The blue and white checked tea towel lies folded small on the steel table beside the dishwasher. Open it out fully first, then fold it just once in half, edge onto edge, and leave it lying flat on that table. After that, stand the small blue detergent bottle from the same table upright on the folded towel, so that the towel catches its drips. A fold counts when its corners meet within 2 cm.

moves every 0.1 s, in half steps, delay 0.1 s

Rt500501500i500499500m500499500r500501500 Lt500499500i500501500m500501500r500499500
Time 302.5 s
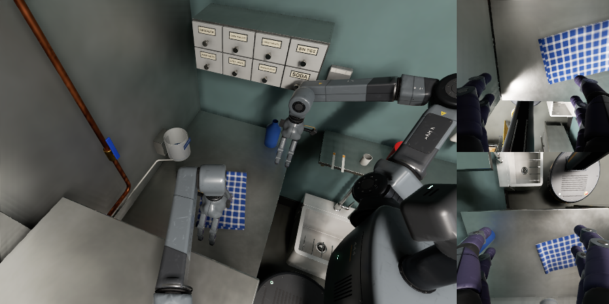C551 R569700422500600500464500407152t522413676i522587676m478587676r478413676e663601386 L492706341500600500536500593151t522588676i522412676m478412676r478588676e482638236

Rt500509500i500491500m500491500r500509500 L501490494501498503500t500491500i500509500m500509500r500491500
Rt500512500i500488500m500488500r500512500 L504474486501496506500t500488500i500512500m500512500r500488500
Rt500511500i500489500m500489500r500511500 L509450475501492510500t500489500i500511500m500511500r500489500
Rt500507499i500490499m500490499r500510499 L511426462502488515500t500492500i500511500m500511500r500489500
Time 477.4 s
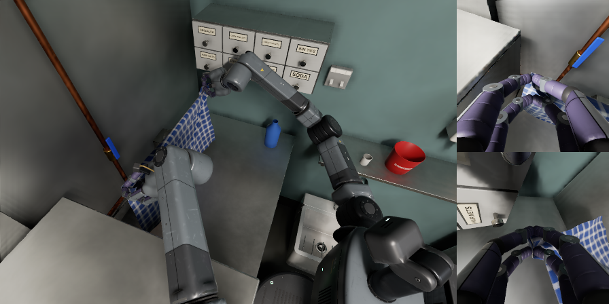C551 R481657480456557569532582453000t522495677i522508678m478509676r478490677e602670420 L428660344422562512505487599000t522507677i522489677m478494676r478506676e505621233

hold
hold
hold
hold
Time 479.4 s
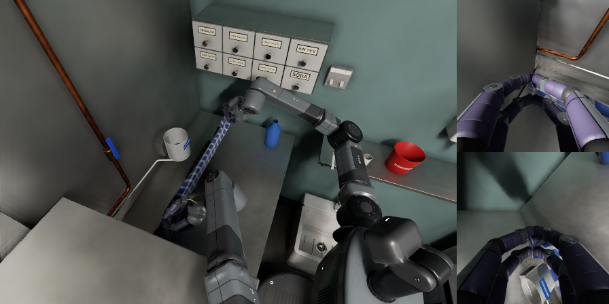C551 R508694470471574560544566440000t522495677i522508678m478509676r478490677e626678420 L453703336419558495494499600000t522507677i522489678m478494676r478506676e510618243

R573568472491506480500 L567566475494494499500
R573568472490506482500 L566564477492494498500
R573570472490506482500 L564562476492496498500
R574568475488506481500 L567560475494498494500
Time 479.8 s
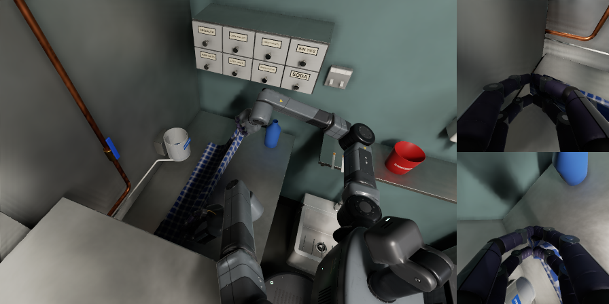C551 R527711463484581556551555434000t522495677i522508678m478509676r478490677e641678416 L470719330420559489490505599000t522507677i522489678m478494676r478506676e512619251

R574568475485508479500 L570556475495498492500e504508524
R574566475483508478500 L568552474498498492500e505508522
R572568474483508478500e527506491 L568552474498498492500
R571568476482508480500r500536479e523504489 L570550475496498491500
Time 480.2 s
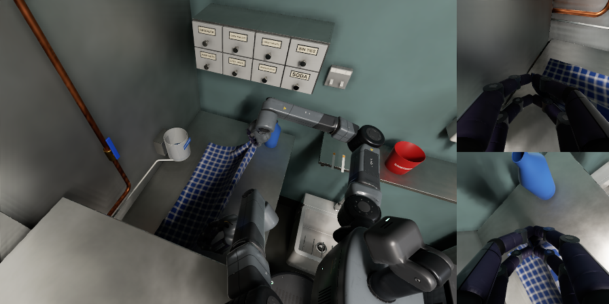C551 R543726458500588547554539426000t522495677i522508678m478509677r478490677e648679413 L486732324423563487489507599000t522507677i522489678m478494676r478506676e512621256

R573568477480508478500e523500489 L571550476496498491500
R576568476480508478500e523500489 L571552476496500491500
R574568475482508480500 L570552475496500491500
R571566476482508480500 L567550475499498490500
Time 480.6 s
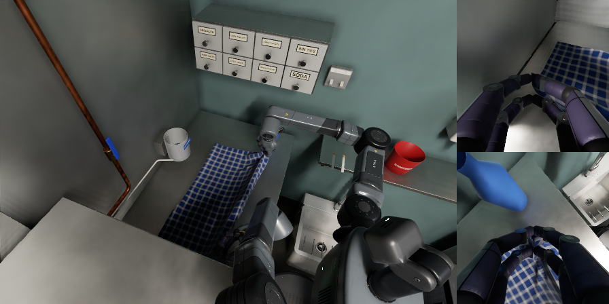C551 R560741453516593534554521418000t522495677i522508678m478509677r478490677e653679410 L502743319427567485490511599000t522507677i522489678m478494676r478506676e513625262

R566564477482508480500 L564546476499500490500
R553550483487506483500 L551536482498500492500
R536532487492504490500 L533526488
R519516493496502495500 L515512495
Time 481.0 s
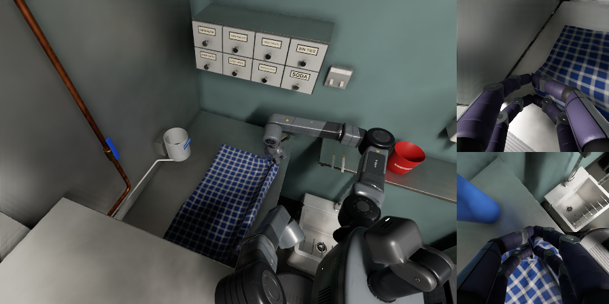C551 R571751449528593525552507415000t522495677i522508678m478509677r478490676e655678409 L513751315430570485490512599000t522507677i522489678m478494676r478506676e513628267

hold
L500500500
R500500500
hold
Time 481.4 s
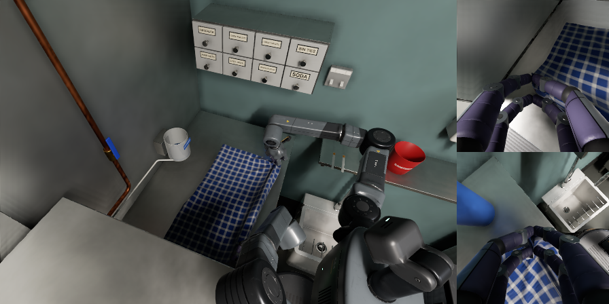C551 R572753448529593524552506415000t522495677i522508678m478509677r478490676e656678409 L514752315431570485490512599000t522507677i522489678m478494676r478506676e513629268

hold
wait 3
L498502499498500499500
L496506500496504495500e507492497
L488510500494512491500e514480492
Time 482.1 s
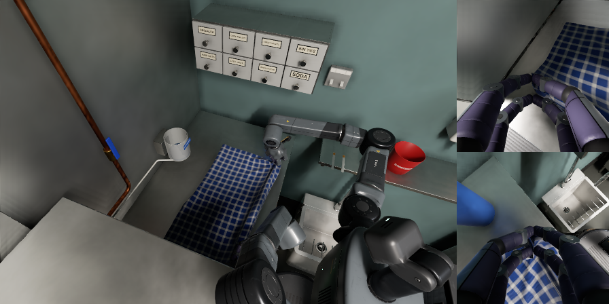C551 R573753448529593524552506415000t522495677i522508678m478509677r478490676e656678409 L514752315431571484491513599000t522507677i522489678m478494676r478506676e513629268

L482514503492518490500e518474490
L478518505491522488500e522470490
L474518508491526485500e527466486
L471512508493526484500e528464482
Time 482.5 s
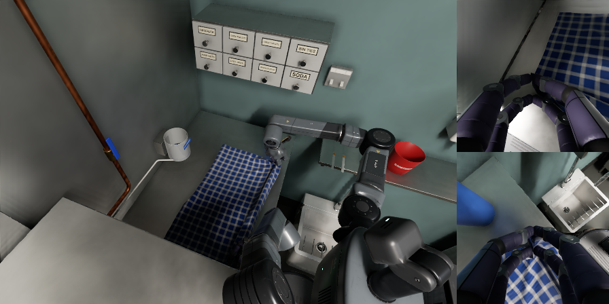C551 R572753448529593524552505415000t522495677i522508678m478509677r478490676e656678409 L511755316435575489504518598000t522507677i522489677m478494676r478506676e517624267

L474508508494526487500e527466484
L477504507496524491500e525472487
L482502506498518492500e519480488
L488500504499510494500e511488490
